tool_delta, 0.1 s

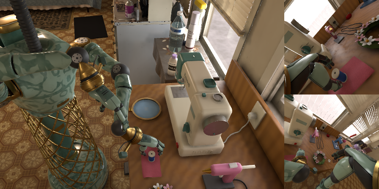R -75 493 400, 0 100 0, 77 0 -64, 81, tips 13 -10 103, 18 89 104, 3 90 105. L 54 761 441, 14 99 1, -99 14 -9, 46, tips 13 -10 104, 20 -69 105, 6 -68 105. Camera 808, 1 70 71, 100 -2 0

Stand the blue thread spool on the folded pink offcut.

R500500500500500500500 L497496473500500500501t500500500i500500501m500500500
